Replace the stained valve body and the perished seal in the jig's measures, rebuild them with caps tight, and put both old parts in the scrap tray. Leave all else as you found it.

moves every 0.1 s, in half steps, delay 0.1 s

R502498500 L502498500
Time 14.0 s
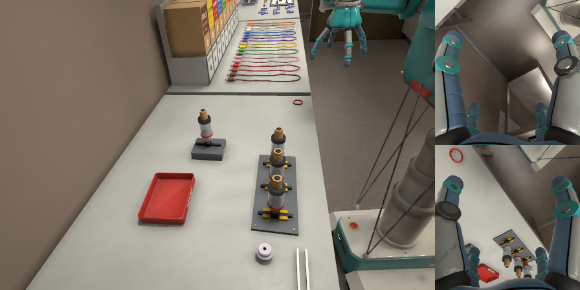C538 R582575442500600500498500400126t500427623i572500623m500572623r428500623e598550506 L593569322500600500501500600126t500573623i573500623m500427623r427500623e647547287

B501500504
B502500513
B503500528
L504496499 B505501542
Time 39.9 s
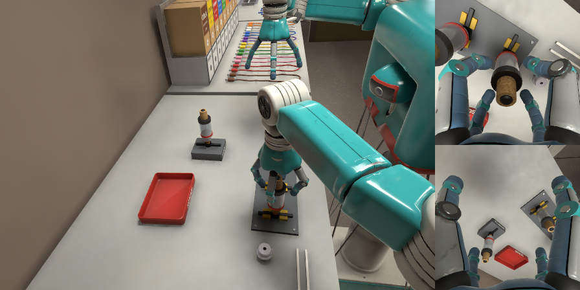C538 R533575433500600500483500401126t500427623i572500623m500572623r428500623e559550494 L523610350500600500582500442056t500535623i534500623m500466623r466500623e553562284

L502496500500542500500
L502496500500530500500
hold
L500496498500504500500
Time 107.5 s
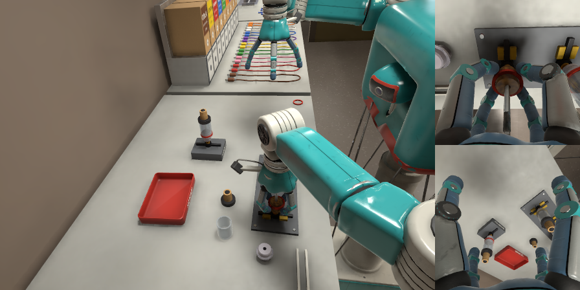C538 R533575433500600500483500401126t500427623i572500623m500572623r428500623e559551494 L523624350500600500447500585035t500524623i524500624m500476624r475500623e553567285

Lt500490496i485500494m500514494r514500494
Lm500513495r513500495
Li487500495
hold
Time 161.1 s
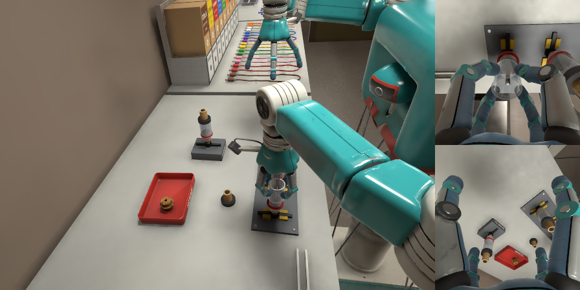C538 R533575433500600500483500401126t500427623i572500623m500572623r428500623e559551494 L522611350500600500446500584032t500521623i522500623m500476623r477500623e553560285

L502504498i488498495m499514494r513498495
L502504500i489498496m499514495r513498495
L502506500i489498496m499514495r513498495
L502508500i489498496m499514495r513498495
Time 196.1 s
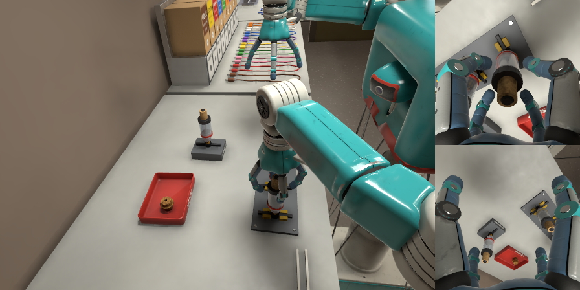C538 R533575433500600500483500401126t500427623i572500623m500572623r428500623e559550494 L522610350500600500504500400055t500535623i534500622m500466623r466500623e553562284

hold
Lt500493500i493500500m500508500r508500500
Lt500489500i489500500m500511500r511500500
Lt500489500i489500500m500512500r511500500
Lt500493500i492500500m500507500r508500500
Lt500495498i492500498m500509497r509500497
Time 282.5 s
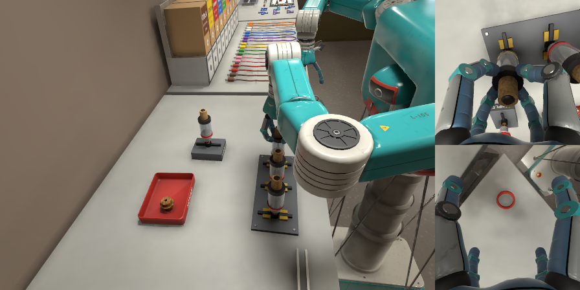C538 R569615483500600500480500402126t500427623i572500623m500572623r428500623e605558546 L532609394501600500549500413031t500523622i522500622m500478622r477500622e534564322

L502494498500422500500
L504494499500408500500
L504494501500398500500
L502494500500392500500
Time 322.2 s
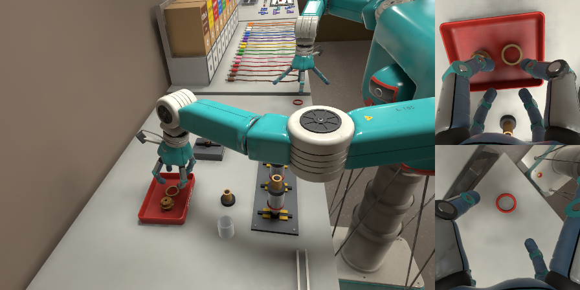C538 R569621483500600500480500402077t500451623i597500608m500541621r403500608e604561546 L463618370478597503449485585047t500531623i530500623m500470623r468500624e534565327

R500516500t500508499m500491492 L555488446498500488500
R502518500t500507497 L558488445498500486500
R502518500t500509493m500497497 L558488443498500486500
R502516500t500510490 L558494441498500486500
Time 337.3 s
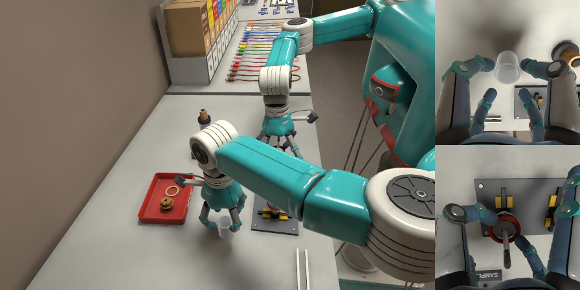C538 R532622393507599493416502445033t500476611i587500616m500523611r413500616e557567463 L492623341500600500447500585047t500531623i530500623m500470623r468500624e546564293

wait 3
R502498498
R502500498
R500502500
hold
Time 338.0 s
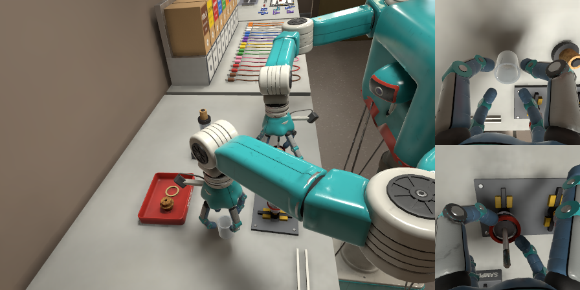C538 R532623393507599493416502445033t500476611i587500616m500523611r413500616e557567463 L492623341500600500447500585047t500531623i530500623m500470623r468500624e546564293

R502500500
R502500500
hold
hold
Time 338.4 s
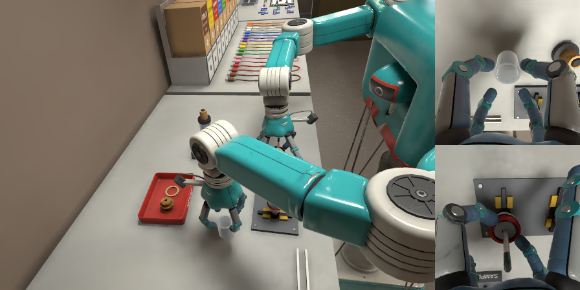C538 R532624393507599493416502445033t500476611i587500616m500523611r413500616e557567463 L492623341500600500447500585047t500531623i530500623m500470623r468500624e546564293

R502498500
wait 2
R502498500
R502500500
R502502502
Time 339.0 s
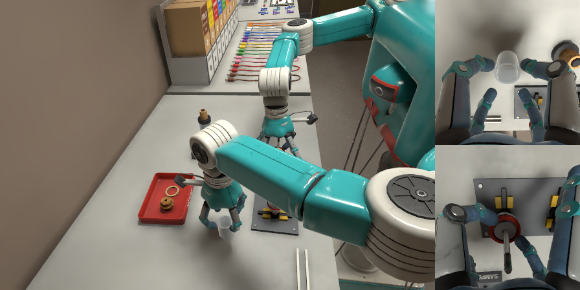C538 R532624393507599493416502445033t500476611i587500616m500523611r413500616e557567464 L492623341500600500447500585047t500531623i530500623m500470623r468500624e546564293

hold
hold
R502498500
hold
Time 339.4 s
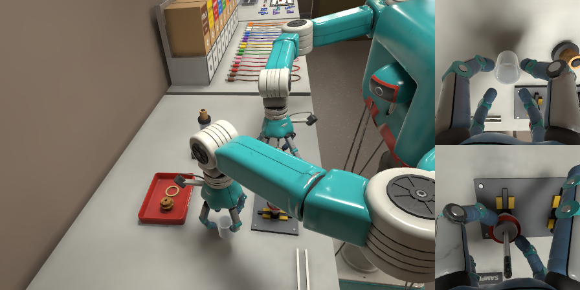C538 R532625394507599493416502445033t500476611i587500616m500523611r413500616e557568464 L492623341500600500447500585047t500531623i530500623m500470623r468500624e546564293

hold
Rm500496498
Rt500501499m500499499
Rt500499500m500501500
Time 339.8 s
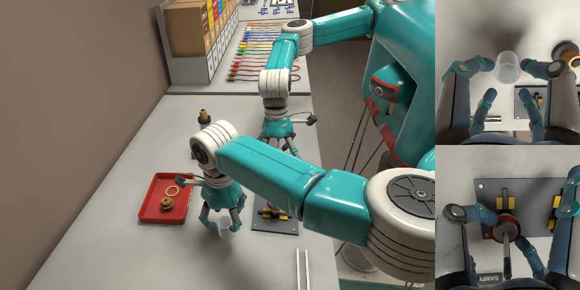C538 R532625394507599493416502445033t500476611i587500616m500523611r413500616e557568464 L492623341500600500447500585047t500531623i530500623m500470623r468500624e546564293

Rt500497500m500502500
Rt500496500m500504500
Rt500495500m500505500
Rt500495500i505500496m500506500r495500496
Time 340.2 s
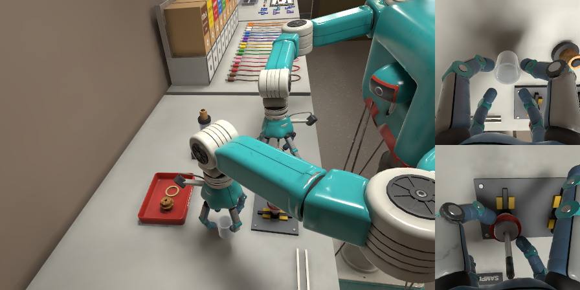C538 R532625394507599493416502445041t500472611i587500616m500526611r413500616e557568464 L492623341500600500447500585047t500531623i530500623m500470623r468500624e546564293

Rt500497500i507500494r493500494
hold
Ri506500495r494500495
hold
Ri505500496r495500496
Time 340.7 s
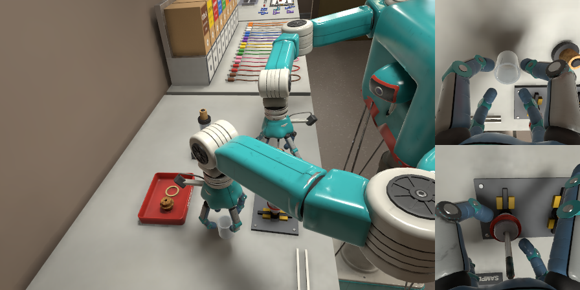C538 R532625394507599493416502445048t500469611i591500613m500531611r409500613e557568464 L492623341500600500447500585047t500531623i530500623m500470623r468500624e546564293

Ri506500495r494500495
R502494498i503500497r497500497
R500486500i503500497r497500498
R500476500e498482502 L502498500
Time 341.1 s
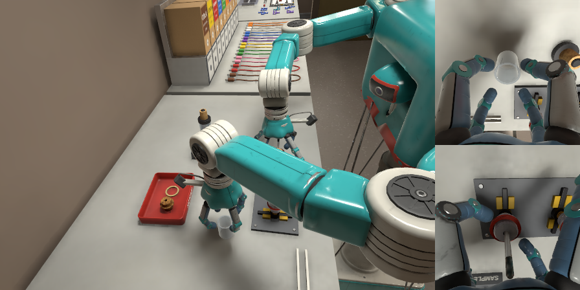C538 R532624394507599493416502445048t500469611i595500610m500531611r405500609e557567464 L492623341500600500447500585047t500531623i530500623m500470623r468500624e546564293

R500466500 L500500500
R502456498 L500504498
R502442500 L500504498
R504434503r498500498 L500508500
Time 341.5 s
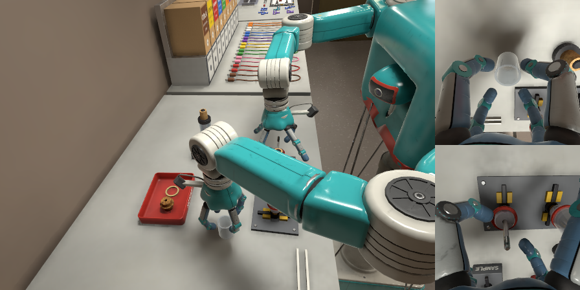C538 R532615394507599493416502445048t500469611i596500608m500531611r405500610e557562464 L492624341500600500447500585047t500531623i530500623m500470623r468500624e546565293

R503426505 L500508500
R505422507 L502508500
R514430527 L502506500
R522448552500498500500e499470559 L502506500
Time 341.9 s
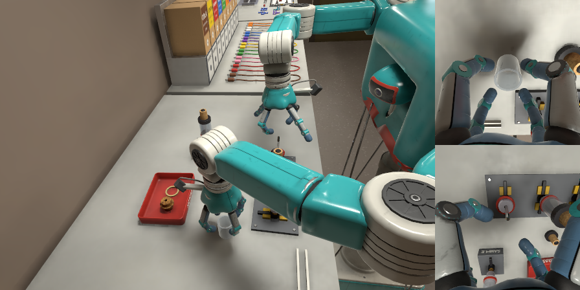C538 R533600396507599493416502445048t500469611i597500608m500531611r405500610e557554467 L492627341500600500447500585047t500531623i530500623m500470623r468500624e546566294

R527470569500490500500 L502506500
R528484576500482502500 L502506500
R534490578502478502500 L502506500
R537492581501476504500 L500504502
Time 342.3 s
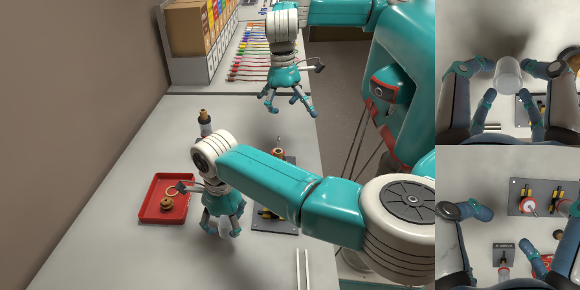C538 R539596412506600493423501436048t500469611i597500608m500531611r405500610e557552484 L492629341500600500447500585047t500531623i530500623m500470623r468500624e546567294

R537492583501474504500 L502502500
R535492585502474502500
R533490580502476502500 L502500498
R532492578502476502500
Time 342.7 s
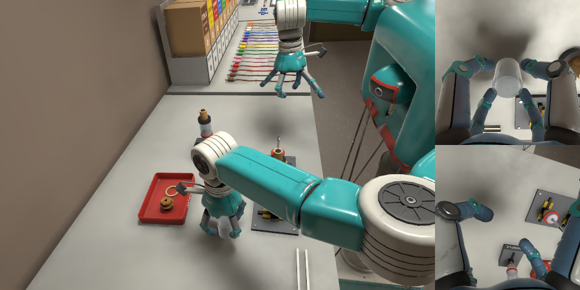C538 R546595430504600495436499423048t500469611i597500608m500531611r405500610e562553502 L492630341500600500447500585047t500531623i530500623m500470623r468500624e546567294

R532492576504476503500
R534492578504476503500
R534490578502474502500
R532488578502474502500e549492571
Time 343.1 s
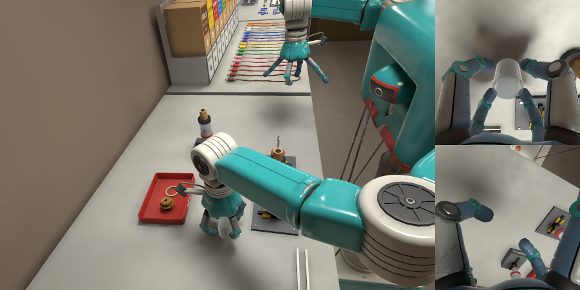C538 R553593447502600497452499412048t500469611i597500608m500531611r405500610e570553518 L492630341500600500447500585047t500531623i530500623m500470623r468500624e546568294

R531490582502476502500
R531492582504476503500
R530492576504478503500
R526492563502480500500
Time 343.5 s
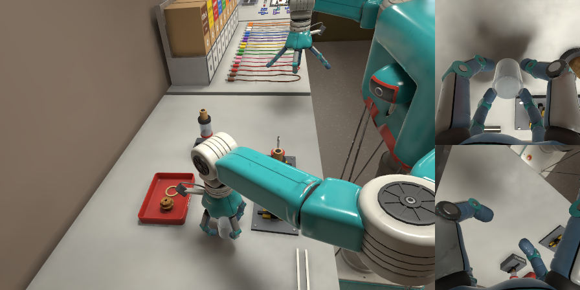C538 R559592465501600499468499405048t500469611i597500608m500531611r405500610e583552532 L492630341500600500447500585047t500531623i530500623m500470623r468500624e546567294

R522492550502484500500
R518494539502488502500
R516496529502490500500
R513496520502492500500
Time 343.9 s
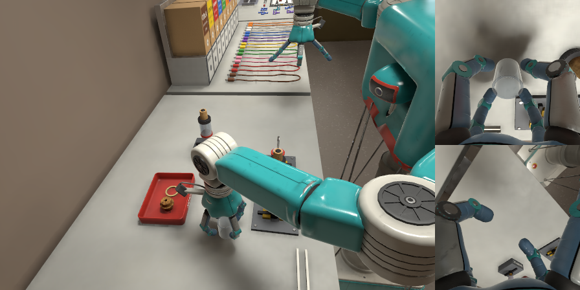C538 R563592474500600500478500402048t500469611i597500608m500531611r405500610e592552539 L492630341500600500447500585047t500531623i530500623m500470623r468500624e546567294

R508494511
R503496505500500500500
hold
L502496500
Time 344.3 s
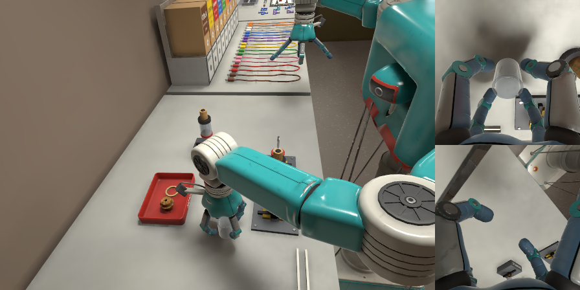C538 R564592475500600500480500402048t500469611i597500608m500531611r405500610e593552540 L492630341500600500447500585047t500531623i530500623m500470623r468500624e546567294

R502496498 Lt500497500i496500500m500504500r505500499
Lt500489500i488500500m500512500r513500499
Lt500489500i488500500r513500500
Lt500494500i494500500m500506500r506500500
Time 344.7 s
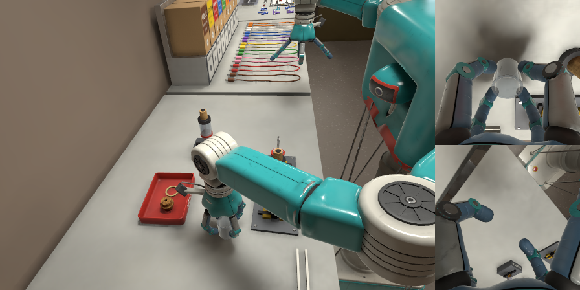C538 R564591475500600500480500402048t500469611i597500608m500531611r405500610e593551540 L492630341500600500447500585033t500523623i523500624m500476624r476500624e546567294

Lt500498498i495500497m500506497r505500497
Lt500494496i489500494m500511494r510500494
Lt500493496m500512494r511500494
Lm500510496r510500496
hold
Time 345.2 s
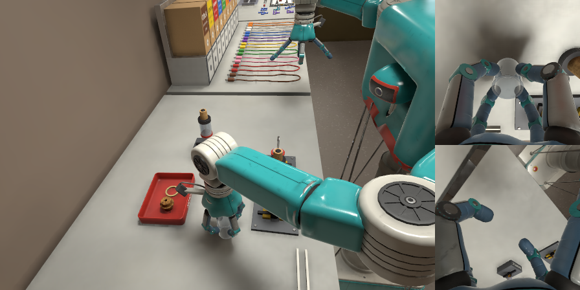C538 R564591475500600500480500402048t500469611i597500608m500531611r405500610e593551540 L492630341500600500447500585032t500523622i522500623m500478623r477500622e546567294

Lt500494498
hold
L502494500
L502486498
L502476498
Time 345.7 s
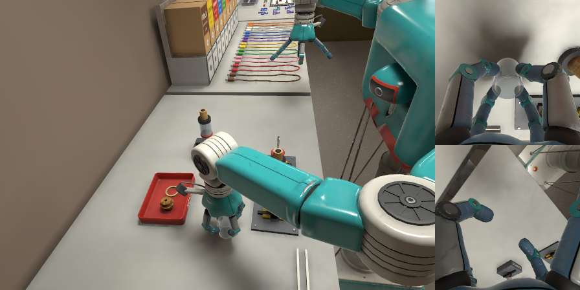C538 R564592475500600500480500402048t500469611i597500608m500531611r405500610e593551540 L492629341500600500447500585032t500523622i522500623m500477623r477500622e546567294

L500466498
L500456498
L502446500
L504436501
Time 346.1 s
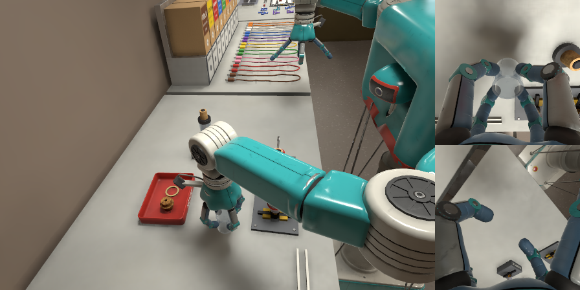C538 R564592475500600500480500402048t500469611i597500608m500531611r405500610e593551540 L492621341500600500447500585032t500523622i522500623m500477623r477500622e546563293

L502424498
L503416496
L504410499
L506412503
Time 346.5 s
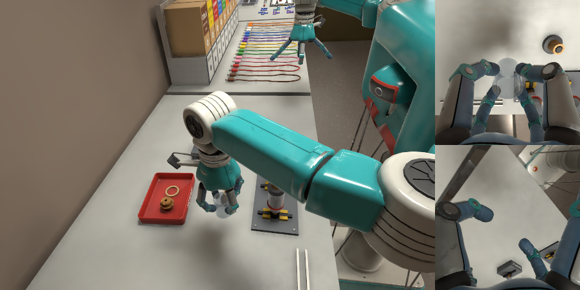C538 R564591475500600500480500402048t500469611i597500608m500531611r405500610e593551540 L492604341500600500447500585032t500523622i522500623m500477623r477500622e547556293

L514418516
L525430534
L540454551
L552478563
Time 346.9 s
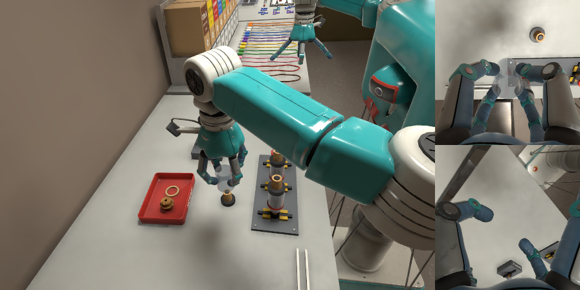C538 R564591475500600500480500402048t500469611i597500608m500531611r405500610e593551540 L497590348500600500447500585032t500523622i522500623m500477623r477500622e546550296

L557490570
L557494570
L553496570
L550498569
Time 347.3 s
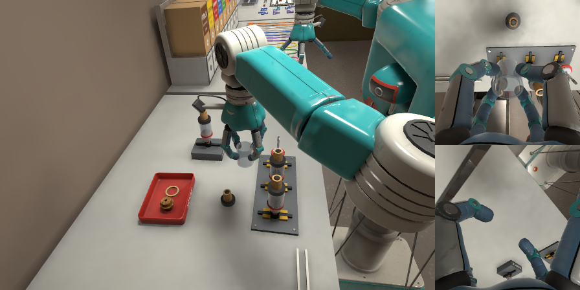C538 R564591475500600500480500402048t500469611i597500608m500531611r405500610e593551540 L509589363499600499447500585032t500523622i522500623m500478623r477500622e543549300

L550498569
L551498571
L553496570
L553496570
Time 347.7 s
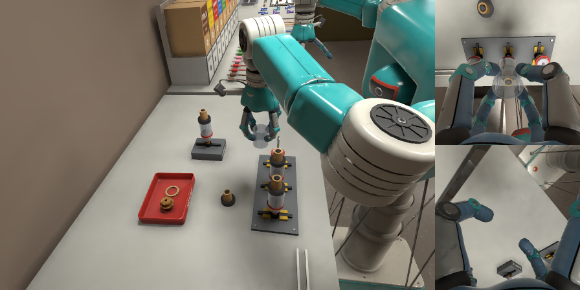C538 R564592475500600500480500402048t500469611i597500608m500531611r405500610e593551540 L520590378500600499447500585032t500523622i522500623m500478623r477500622e539549309

L551500569
L550506569
L543528558
L532548540i490501496r510501496
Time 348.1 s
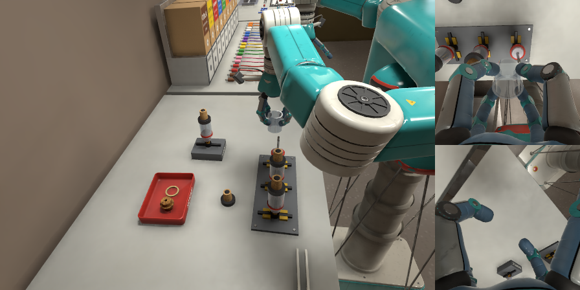C538 R564592475500600500480500402048t500469611i597500608m500531611r405500610e593551540 L530593392499600499447500585032t500523622i522500623m500478623r477500622e535550321

L517560517
L508560503
L504552499i490501496r510501496
L502540498i491501496r510501496
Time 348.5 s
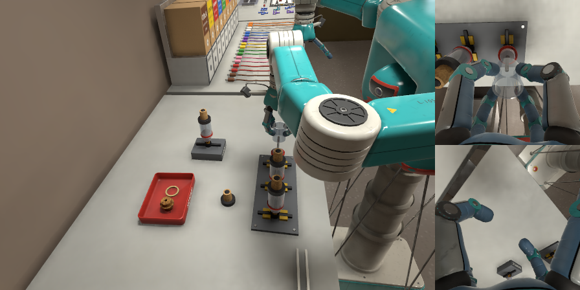C538 R564592475500600500480500402048t500469611i597500608m500531611r405500610e593552540 L532606394500600500447500585032t500523622i522500623m500478623r477500622e534557322

L502530498i491501496m499510496r510501496
L502520498i490501496m499510496r510501496
L502508498i490501497m499510496r510501497
Li490501496m499510496r510501496
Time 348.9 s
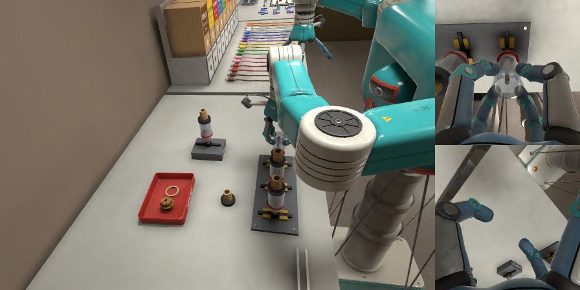C538 R564591475500600500480500402048t500469611i597500608m500531611r405500610e593551540 L532611394500600500447500585032t500523622i523500622m500478623r477500622e534560322

Li490501496m499510496r510501496
Li490501496m499510496r510501496
Li490501496m499510496r510501496
L500498498i490501496m499510496r510501496
L500500498i490501496m499510496r510501496
L502502500i490502496m499510496r510502496
L502504500i490502496m499510496r510502496
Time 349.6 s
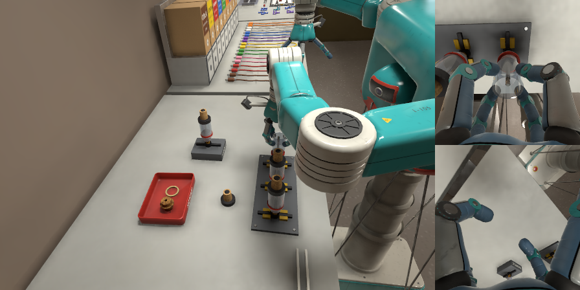C538 R564591475500600500480500402048t500469611i597500608m500531611r405500610e593551540 L532612394500600500447500585032t500523622i523500623m500478623r477500622e535561322

L502504498i490502496m499510496r510502496
L502504498t500493497i490502496m499510496r510502496
Li490502496m499510496r510502496
L502500500i491502496m499510496r510502496
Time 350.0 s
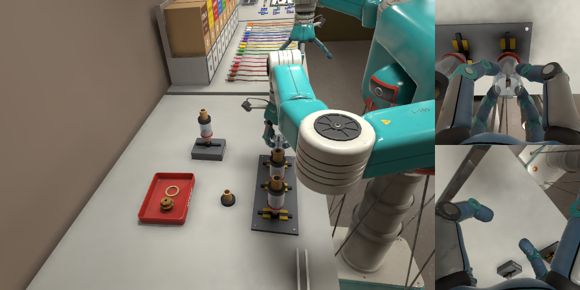C538 R564591475500600500480500402048t500469611i597500608m500531611r405500610e593551540 L532613394500600500447500585032t500523622i523500623m500478623r477500622e535562322

Li490502496m499510496r510502496
L500498500i490502496m499510496r510502496
Li491502496m499510496r510502496
Li491502496m499510496r510502496
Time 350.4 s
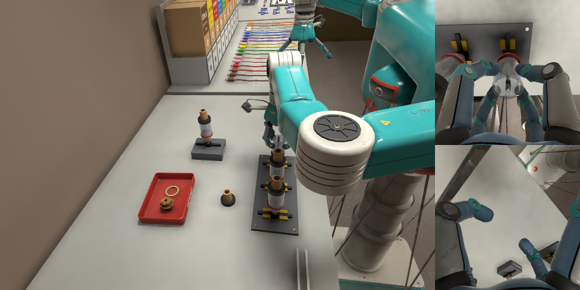C538 R564591475500600500480500402048t500469611i597500608m500531611r405500610e593551540 L532614394500600500447500585032t500523622i523500622m500478623r477500622e535562322

Li491502497m499510496r510502496
L502498500i491502497m499510496r510502496
L502500500i491502497m499510496r510502496
L502502500i490502496m499510496r510502496
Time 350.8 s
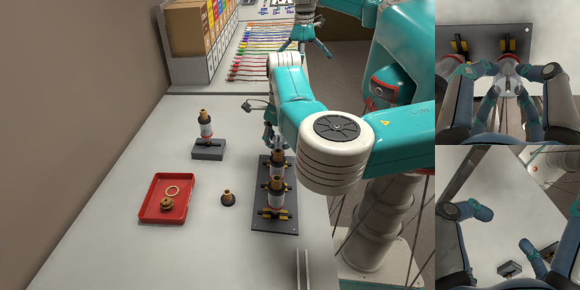C538 R564591475500600500480500402048t500469611i597500608m500531611r405500610e593551540 L532614394500600500447500585032t500523622i523500622m500478623r477500622e535562322

L500502500i490502496m499510496r510502496
L500502500i490502496m499510496r510502496
L502502500i490502496m499510496r510502496
L504502501i490502497m499510496r510502496
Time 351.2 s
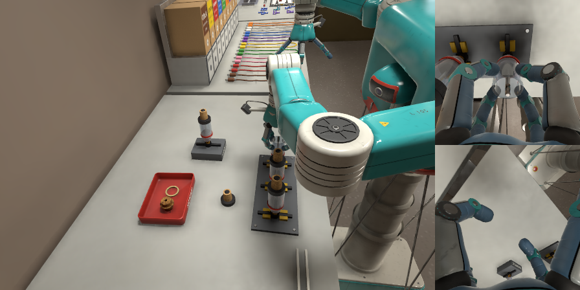C538 R564592475500600500480500402048t500469611i597500608m500531611r405500610e593551540 L532615394500600500447500585032t500523622i523500622m500478623r477500622e535563322

L504502501i491502497r510502496
Li491502497r510502496
Li490502496r510502496
Li490502497r510502497
Li490502497r510502497
Lt500495498i493501497m500507497r507501497
Lt500498499i497501499m500503499r503500499
Lt500501500i501500500m500499500r499500500
Lt500502500i502500500m500498500r498500500
Lt500503500i503500500m500497500r497500500
